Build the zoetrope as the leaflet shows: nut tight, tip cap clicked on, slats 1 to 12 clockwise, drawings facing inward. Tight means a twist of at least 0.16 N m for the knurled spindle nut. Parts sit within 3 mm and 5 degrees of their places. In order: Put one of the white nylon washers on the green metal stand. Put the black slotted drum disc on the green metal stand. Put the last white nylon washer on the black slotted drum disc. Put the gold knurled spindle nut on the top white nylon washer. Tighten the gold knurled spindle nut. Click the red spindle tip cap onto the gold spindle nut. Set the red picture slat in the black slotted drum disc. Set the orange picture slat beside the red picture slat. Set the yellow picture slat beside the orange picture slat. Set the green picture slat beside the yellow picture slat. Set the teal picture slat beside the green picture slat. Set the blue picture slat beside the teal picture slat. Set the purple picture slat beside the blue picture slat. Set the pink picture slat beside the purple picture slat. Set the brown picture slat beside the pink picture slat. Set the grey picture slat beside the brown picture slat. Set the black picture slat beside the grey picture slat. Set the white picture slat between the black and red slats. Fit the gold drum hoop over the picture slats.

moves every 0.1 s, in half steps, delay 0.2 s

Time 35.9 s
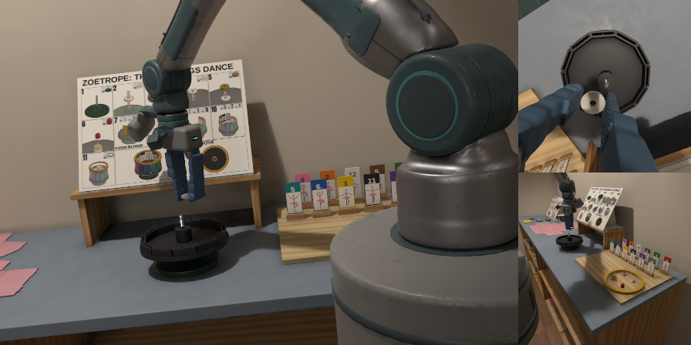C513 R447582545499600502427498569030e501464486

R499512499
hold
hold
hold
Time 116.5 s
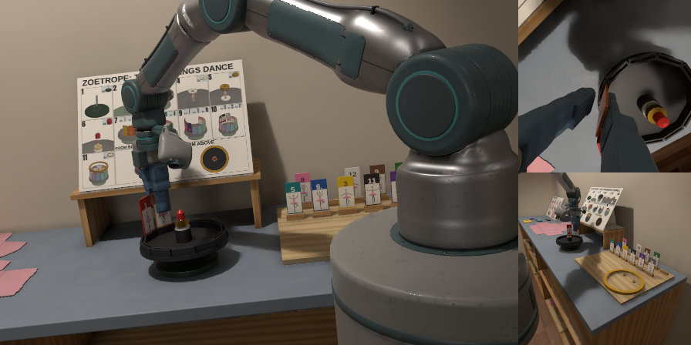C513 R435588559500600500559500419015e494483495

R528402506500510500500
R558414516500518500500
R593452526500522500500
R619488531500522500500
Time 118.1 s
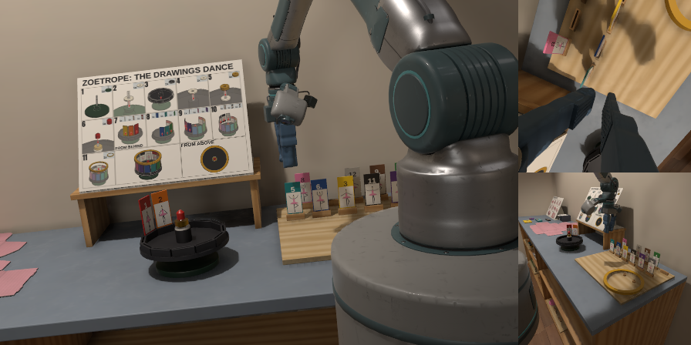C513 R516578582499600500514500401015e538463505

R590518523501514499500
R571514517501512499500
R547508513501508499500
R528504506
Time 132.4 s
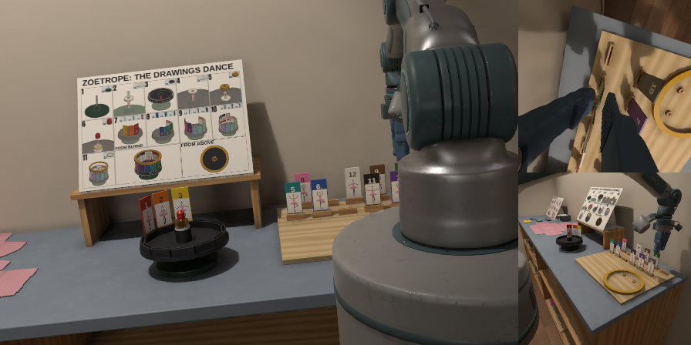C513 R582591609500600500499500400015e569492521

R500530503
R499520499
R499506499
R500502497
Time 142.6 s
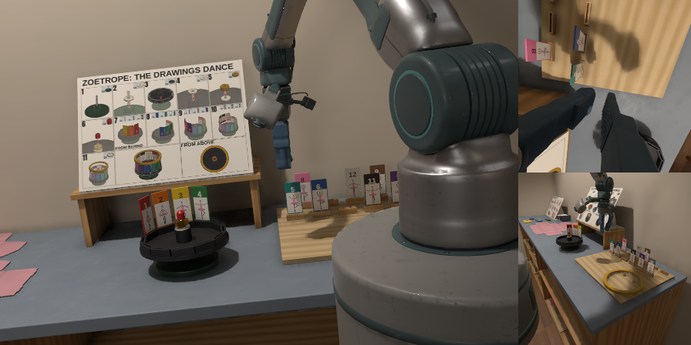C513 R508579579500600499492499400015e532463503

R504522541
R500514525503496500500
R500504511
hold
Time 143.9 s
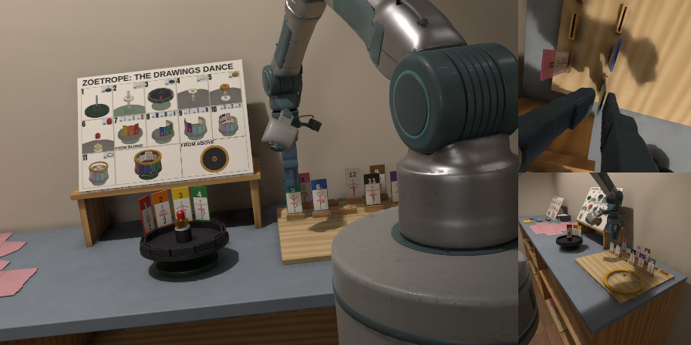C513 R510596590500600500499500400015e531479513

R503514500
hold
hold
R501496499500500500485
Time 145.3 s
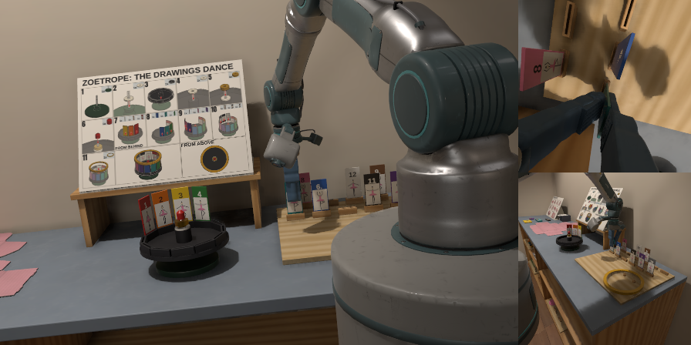C513 R510600591500600500499500400001e531482515

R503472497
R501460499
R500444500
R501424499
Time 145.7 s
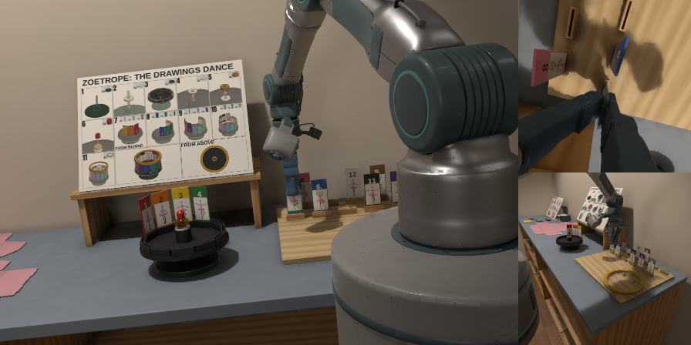C513 R510595590500600500499500400004e532478513

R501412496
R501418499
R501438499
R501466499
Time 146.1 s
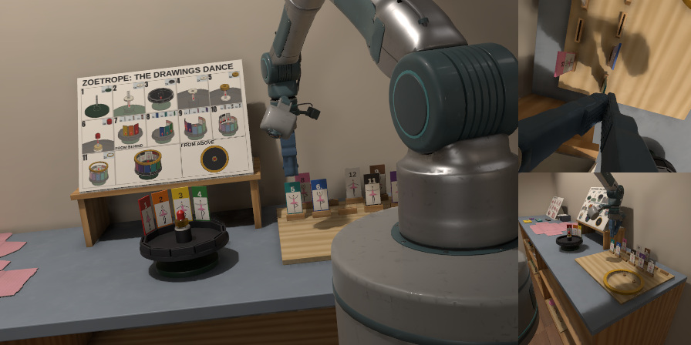C513 R510580590500600500499500400000e533470509

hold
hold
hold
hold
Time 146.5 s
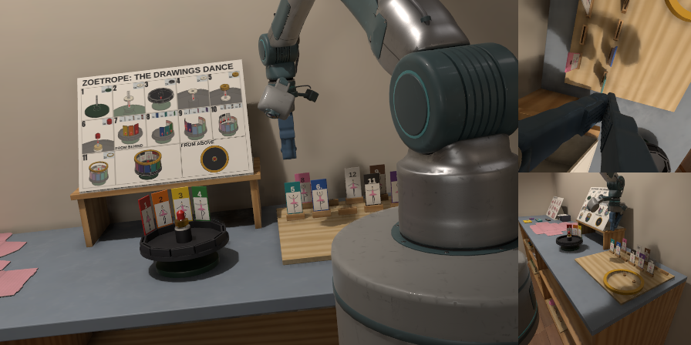C513 R510574591500600500499500400000e533469508

R503508497500500500515
R503522494
R503538492
R501544493
R501536493
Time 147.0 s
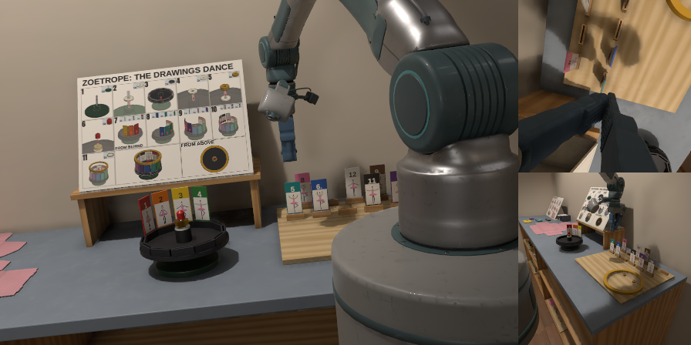C513 R510578590500600500499500400013e533471509

R501522496
R501508496
hold
hold
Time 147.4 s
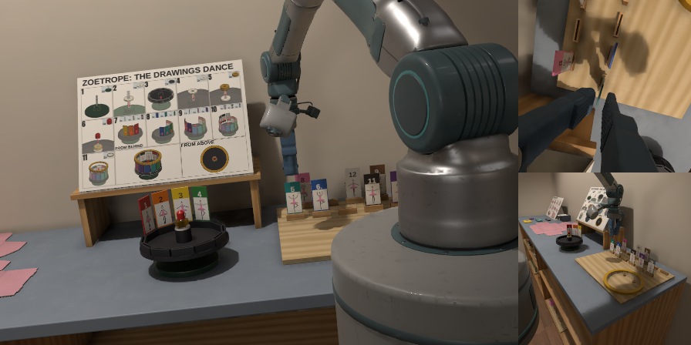C513 R510585589500600500499500400015e532473510

hold
R503514497
R503536497501500501500
R503560500
R501568504
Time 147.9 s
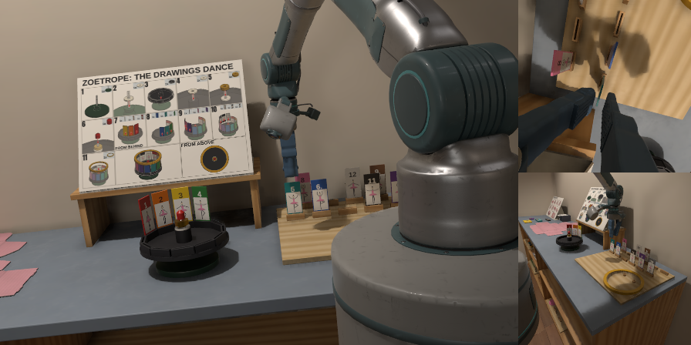C513 R510587589500600500499500400015e532474511

R503556503
R501534501
R501512499
R501504499
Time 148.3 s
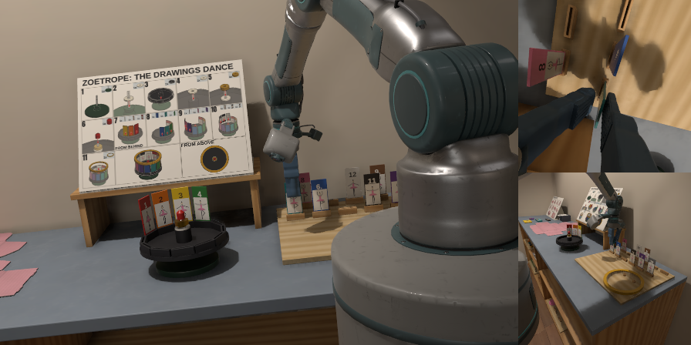C513 R510599590500600500499500400015e531481515

hold
R501498499500500500485
R501496499
hold
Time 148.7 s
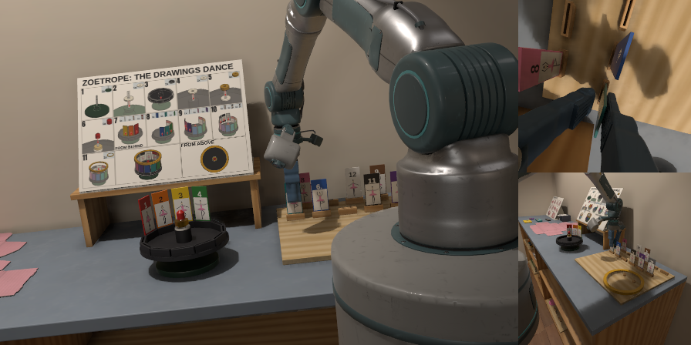C513 R510601590500600500499500400015e531482515

hold
hold
hold
hold
hold
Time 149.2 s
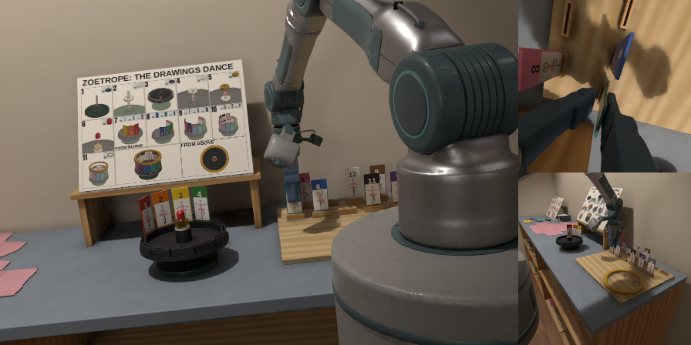C513 R510601590500600500499500400002e531482515

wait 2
R501492496
R503486497
R503482497
R501480499
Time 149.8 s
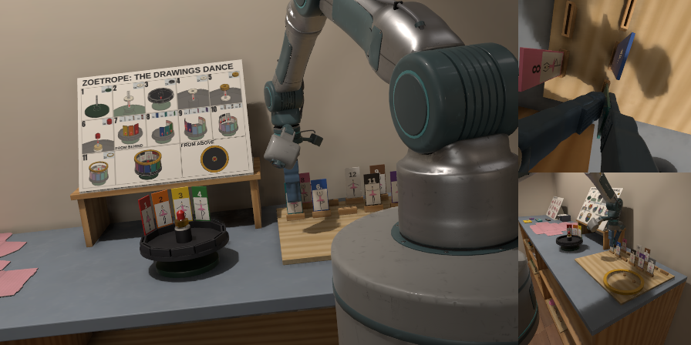C513 R510600591500600500499500400001e531481514

R500480497
R500474497
R503460497
R501444499
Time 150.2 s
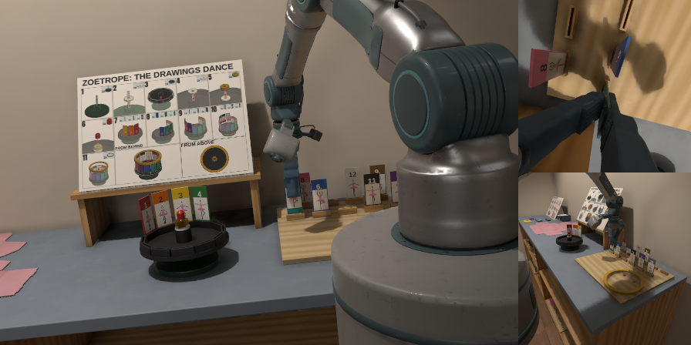C513 R510597590500600500499500400001e531479514

R501424499
R501412499
R501418499
R503436497
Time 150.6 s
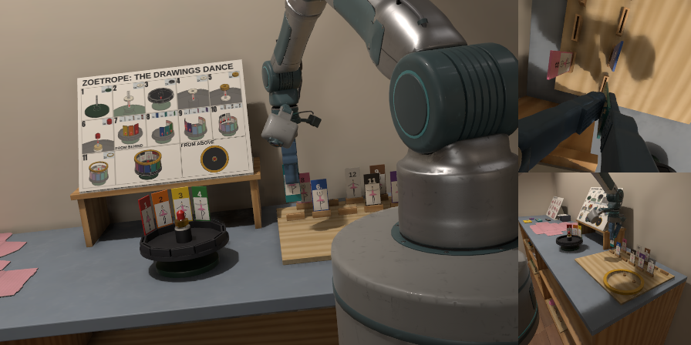C513 R510585591500600500499500400001e533472510

R501466499
R501486499
hold
hold
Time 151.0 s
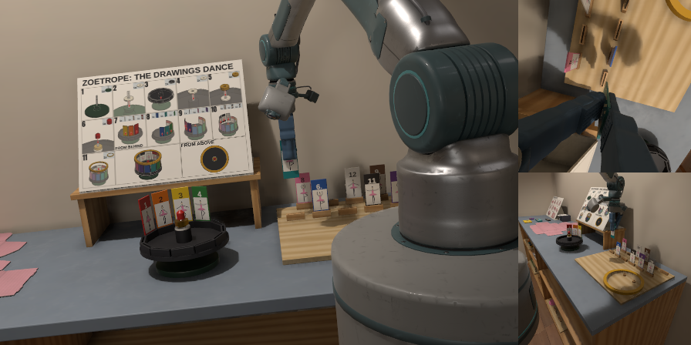C513 R510574590500600500499500400001e533469508

R494490489500504500500
R480478480500510500500
R458462463500520500500
R439448448500530500500
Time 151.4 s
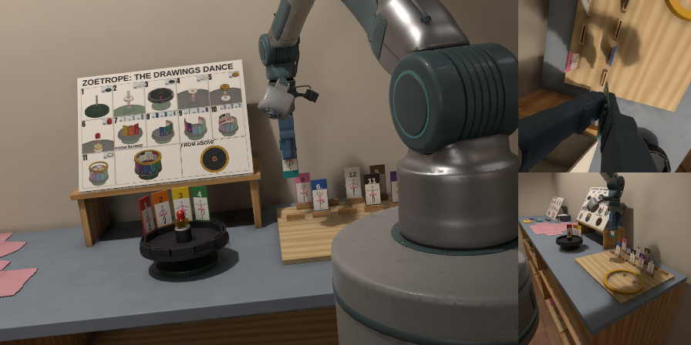C513 R509573589500600500497500400001e532467506

R422442433500538500500
R412440426500542500500
R407446424499544501500
R405452422499544501500
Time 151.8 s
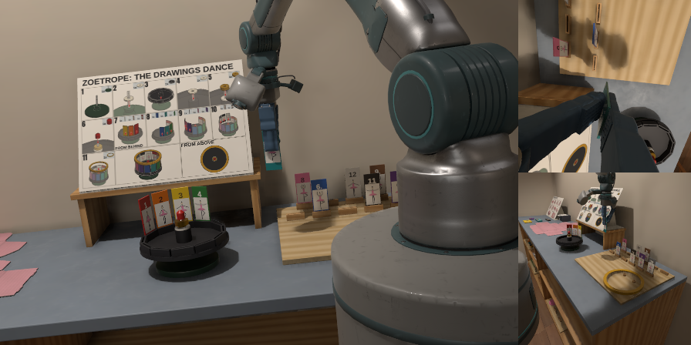C513 R495563578500600501474501403001e526458496

R402466419499544501500
R404484421500544500500
R422522433499546501500
R446562452500546503500
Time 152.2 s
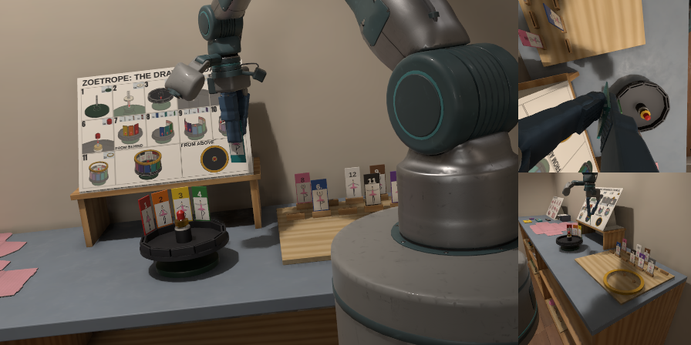C513 R475555562501600500445501417001e518452486

R476590476500542503500
R492594492501534501500
R501584499501520501500
R503568497
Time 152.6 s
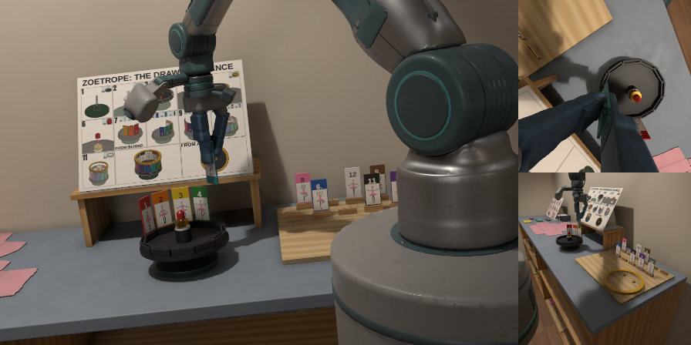C513 R465569554501600500422500438001e512458488

R503546497
R503526497
R503510497500500500500
hold
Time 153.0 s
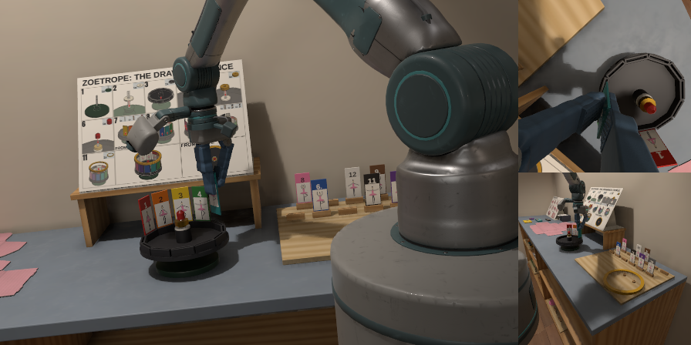C513 R465582554500600500418500442001e510462491

hold
hold
R501500499
R500504500500502500500
R501508499
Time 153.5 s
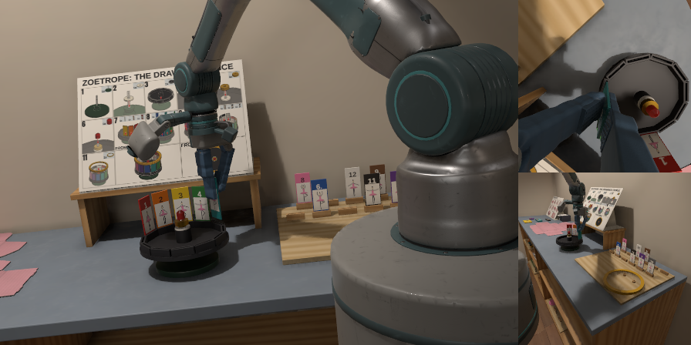C513 R465583554500600500418500442001e509462491

R501508499
R503512497
R501514499
R501510499
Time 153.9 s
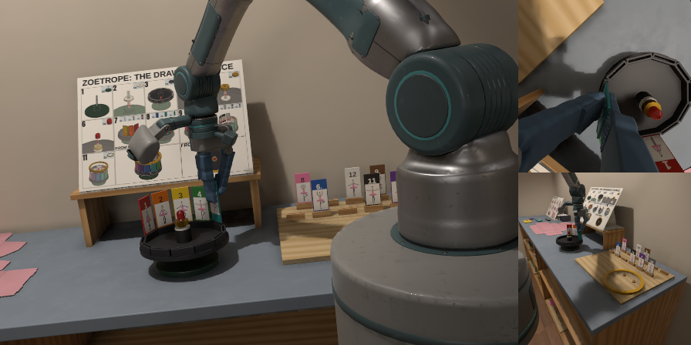C513 R465586554500600500418500443001e509464492

hold
hold
R503496497
hold
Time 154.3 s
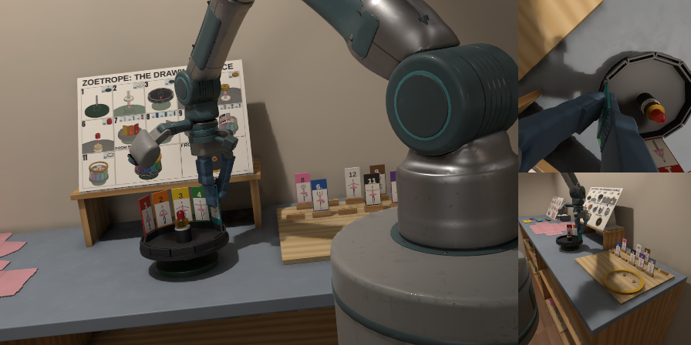C513 R465587554500600500418500443001e508465493

R503500497
R501504499
R501508499
R501508499
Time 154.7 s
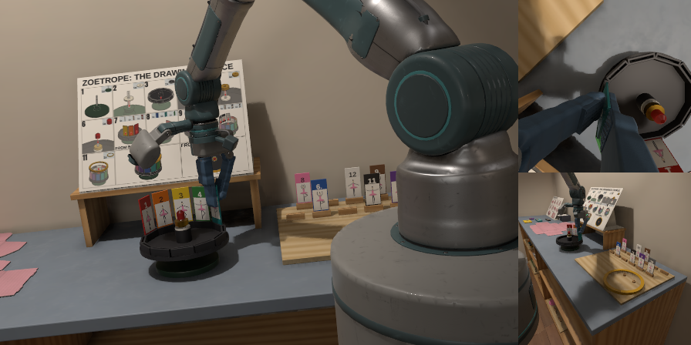C513 R465588554500600500418500443001e508465493

R501504499501500501514
R501500499501500501509
hold
hold
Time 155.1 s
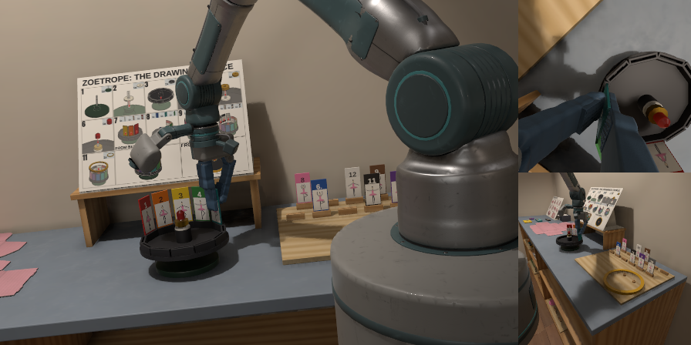C513 R465590554500600500418500443009e508466493

R501490496
R499476496
R499452496
R500422497500498500500
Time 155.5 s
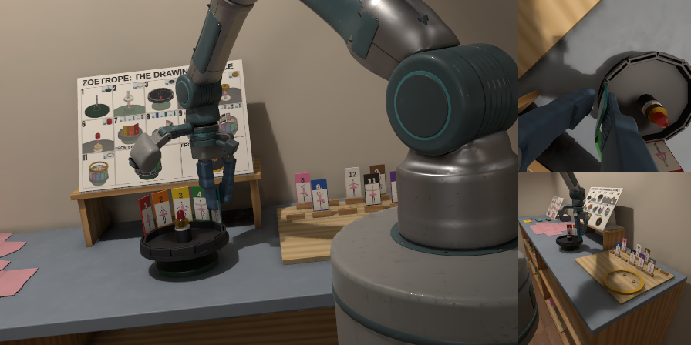C513 R465588554500600500418500443015e508465493

R514406506500488500500
R541408521500468500500
R572438538497454500500
R599480554497450500500
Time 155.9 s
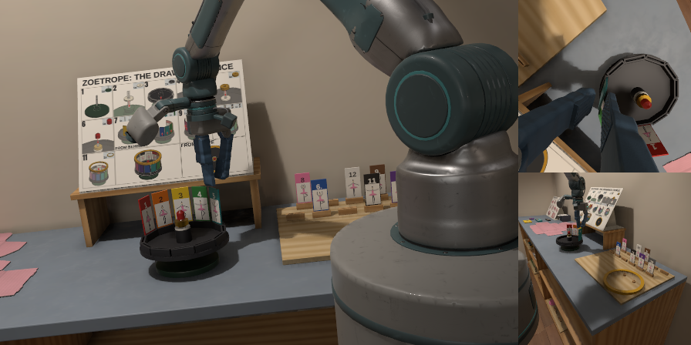C513 R468571556500600501424500435014e514457488

R615516561500452500500
R620530564500454500500
R619530562501456499500
R617532564501456499500
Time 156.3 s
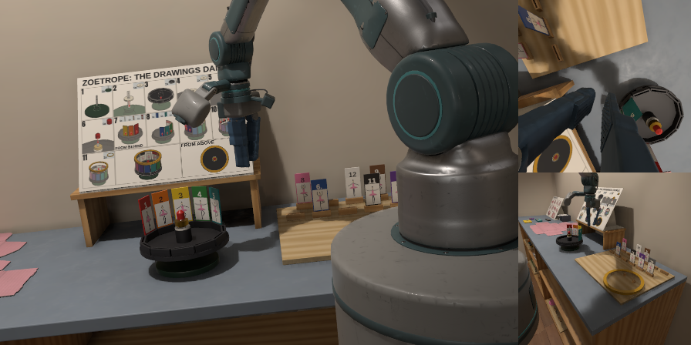C513 R489572568499600500451499413015e524457495

R615534561501456499500
R609536558501458499500
R595532550501464499500
R576528540501470499500
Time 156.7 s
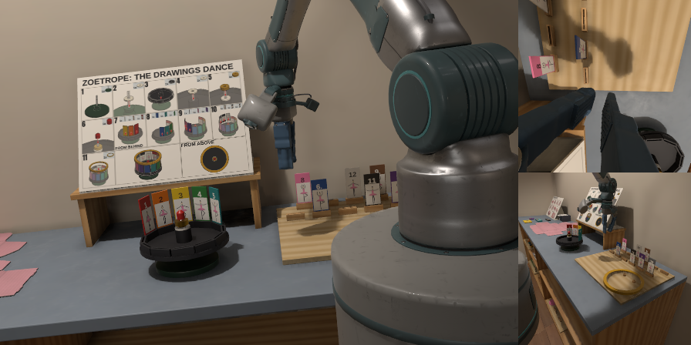C513 R512579582499600500480500402015e534464504

R557520528501478499500
R537512517501486499500
R521504510501492499500
hold
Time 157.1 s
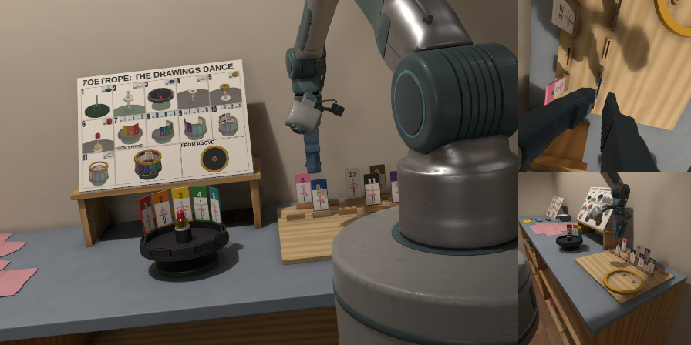C513 R525584589499600500498500400015e540469509

hold
hold
hold
R501498499
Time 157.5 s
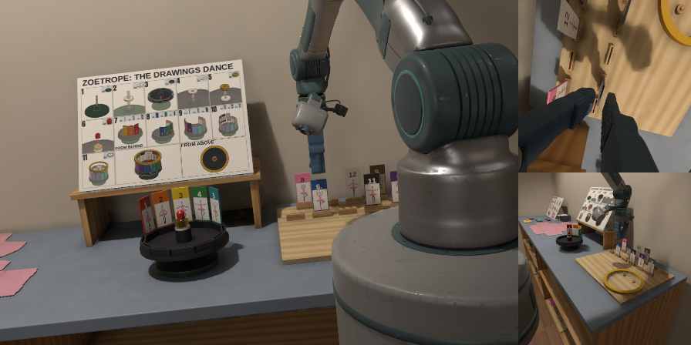C513 R526585589500600500499500400015e541469510

R500498497
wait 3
R501508499
R501522499
R500542500
R501554501
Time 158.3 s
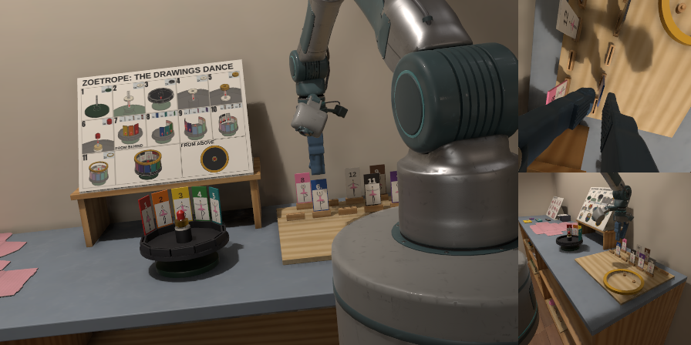C513 R526587589500600500499500400015e540471511

R501556501
R501546504
R501530501
R501518501
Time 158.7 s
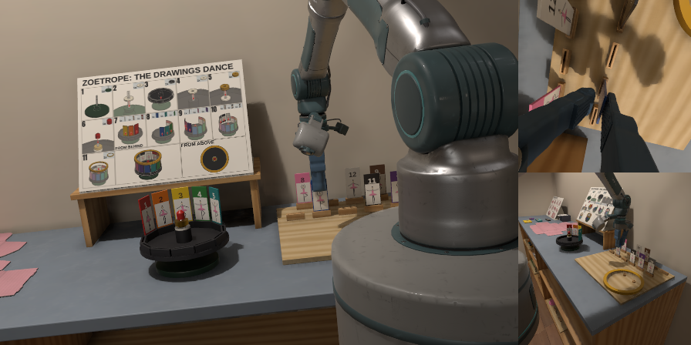C513 R526598590500600500499500400015e540477514

R501508499
hold
hold
R501496499500500500485
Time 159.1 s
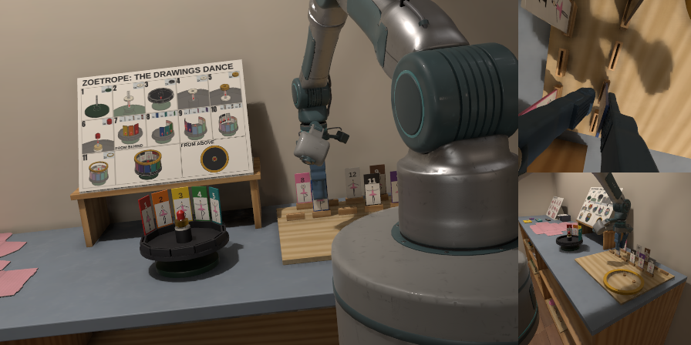C513 R526601590500600500499500400015e540479515

hold
hold
hold
hold
hold
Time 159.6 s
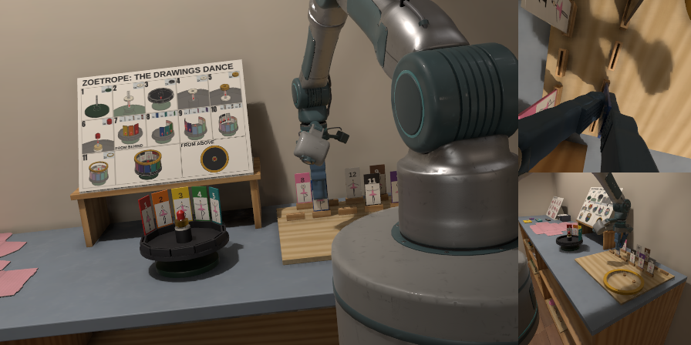C513 R526601591500600500499500400001e540479515

R500492497
R501488499
R501482499
R501480499
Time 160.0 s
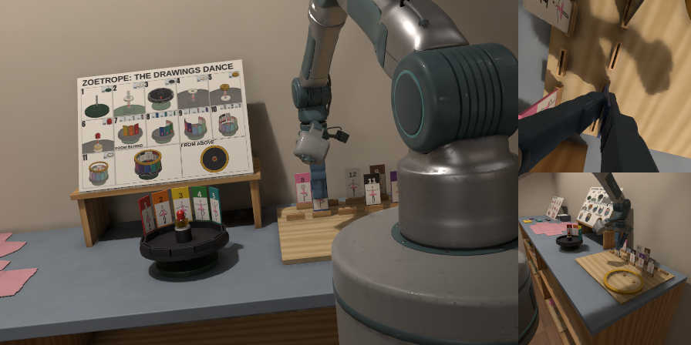C513 R526600591500600500499500400001e540479515

R500478497
R501476499
R501462499
R501444499
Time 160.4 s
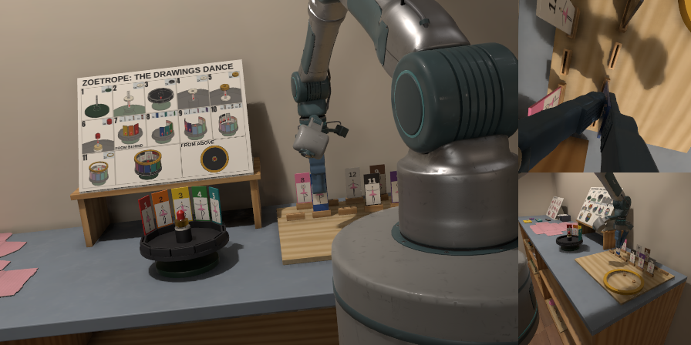C513 R526596591500600500499500400001e540477514

R501422499
R501412496
R501418499
R501438499
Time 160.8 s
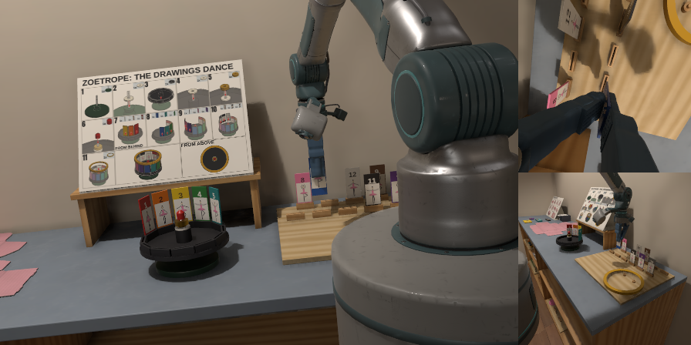C513 R526582591500600500499500400001e541469510

R501466499
hold
hold
hold
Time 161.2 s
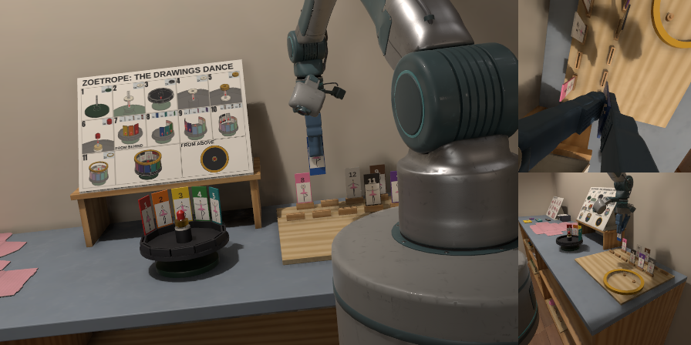C513 R526574590500600500499500400001e541466507

R490490490500508500500
R477482480500516500500
R455466460501528499500
R435456443500540500500
R417448431500550500500
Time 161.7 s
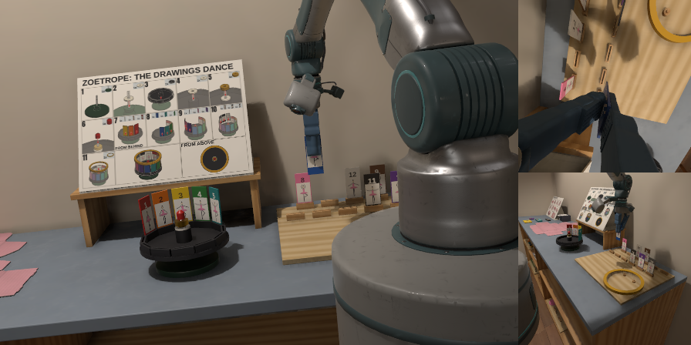C513 R523572588500600500491500400001e539462504

R408448425499554501500
R404450421499558501500
R402454419499558501500
R401462418499558501500
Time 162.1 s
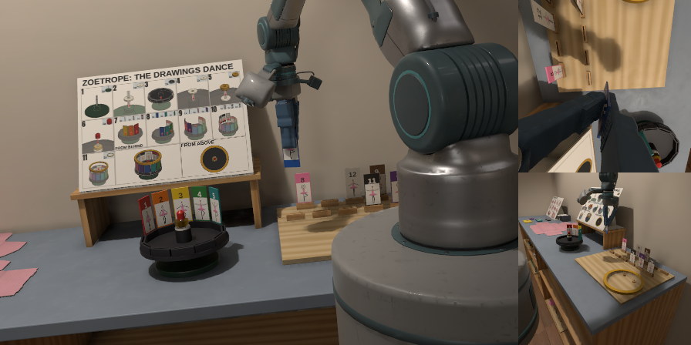C513 R505562574500600501456501410001e531452493

R398470418499558501500
R398480418499560501500
R402494419500560500500
R418526432501560501500
